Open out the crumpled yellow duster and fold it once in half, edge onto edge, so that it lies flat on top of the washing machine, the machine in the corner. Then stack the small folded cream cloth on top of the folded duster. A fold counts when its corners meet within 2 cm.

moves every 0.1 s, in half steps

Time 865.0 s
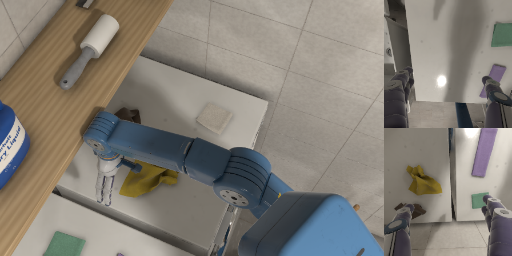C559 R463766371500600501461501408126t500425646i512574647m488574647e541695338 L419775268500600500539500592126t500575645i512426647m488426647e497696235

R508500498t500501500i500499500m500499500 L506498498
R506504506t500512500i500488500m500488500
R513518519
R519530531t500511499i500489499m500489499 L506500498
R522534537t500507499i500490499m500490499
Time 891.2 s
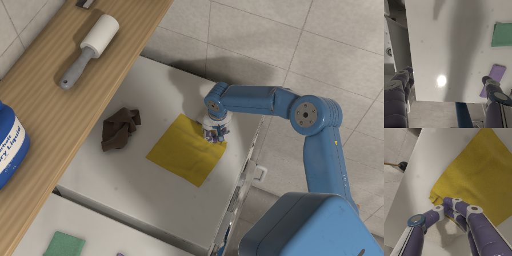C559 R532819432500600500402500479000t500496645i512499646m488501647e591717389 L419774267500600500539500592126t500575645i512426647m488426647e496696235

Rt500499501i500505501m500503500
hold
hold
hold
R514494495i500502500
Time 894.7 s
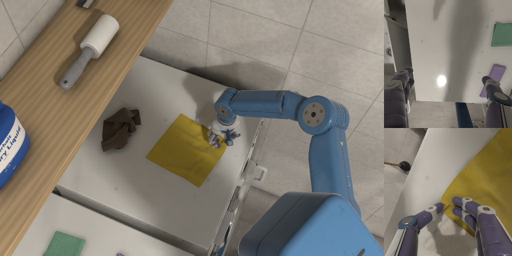C559 R540827433500600500402500479015t500483645i512516647m488516646e597722391 L419774267500600500539500592126t500575645i512426647m488426647e496696235

hold
Rt500490500i500510500m500510500
Rt500484500i500516500m500517500
Rt500482500i500518499m500518499
Rt500486500i500515499m500515499
R516498493t500495500i500510500m500511500
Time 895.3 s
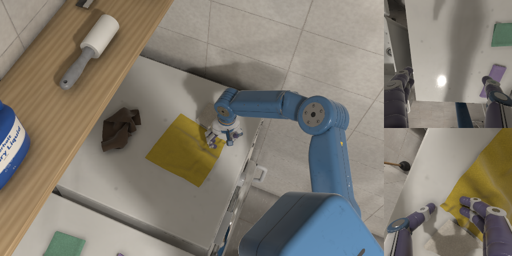C559 R540828433500600500402500479048t500466645i512531646m488531645e597722391 L419775268500600500539500592126t500575645i512426647m488426647e496696235

R514498493t500503500
Rt500506500i500503501m500503501
R514498495t500506500i500501501m500500501
Ri500499501m500499501
Rt500503500i500498501m500497501
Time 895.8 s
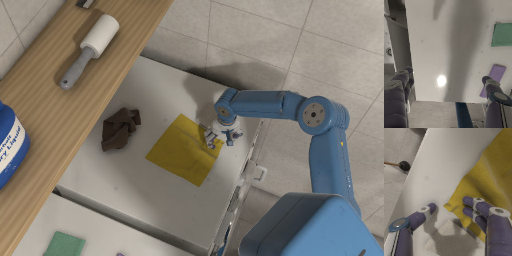C559 R540827433500600500402500479048t500470645i512535646m488536646e597722391 L419774267500600500539500592126t500575645i512426647m488426647e496696235

Rt500501500i500497501m500496501
Rt500499500i500496501m500495501
Ri500496501m500495501
Ri500495501m500495501
hold
Ri500496500m500497500
R518498495m500497500
hold
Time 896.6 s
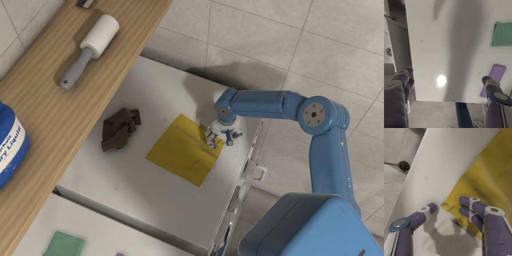C559 R539827433500600500402500479042t500470645i512529647m488529647e597723391 L419775267500600500539500592126t500575645i512426647m488426647e496696235

hold
R516500495
hold
R516498495
Rm500500501
